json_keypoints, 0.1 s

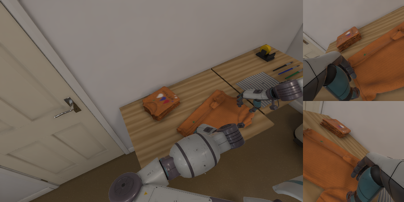R 582 -126 902, 2 0 -100, 91 40 2, 44, tips 21 26 153, 30 90 155, 6 91 155. L 477 192 892, -6 -3 -100, -90 -43 6, 28, tips 21 -34 154, 29 -82 154, 6 -82 154. Base. Camera 168 459 1734, 64 -6 -77, -28 -95 -16
{"right": {"points": [579.8, -125.8, 1022.5, 552.4, -138.6, 902.0, 611.1, -112.8, 903.0], "thumb": [21.2, 25.8, 152.9], "index": [29.8, 90.0, 154.8], "middle": [5.6, 90.8, 154.6]}, "left": {"points": [483.9, 195.9, 1011.9, 455.5, 182.1, 893.7, 499.0, 202.8, 890.7], "thumb": [21.3, -33.6, 153.6], "index": [29.5, -82.2, 154.4], "middle": [5.9, -82.4, 154.5]}, "base": [0.0, 0.0, 0.000]}

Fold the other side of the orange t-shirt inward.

{"right": {"points": [564.2, -131.4, 1015.0, 531.2, -146.7, 896.2, 589.8, -120.2, 894.0], "thumb": [21.4, 25.6, 152.9], "middle": [5.7, 90.8, 154.5]}, "left": {"points": [479.1, 190.9, 1001.8, 443.1, 173.0, 886.1, 486.0, 194.3, 879.6], "thumb": [21.6, -33.2, 153.4], "index": [29.4, -82.4, 154.4], "middle": [5.9, -82.9, 154.1]}, "base": [-0.2, 0.0, 0.000]}
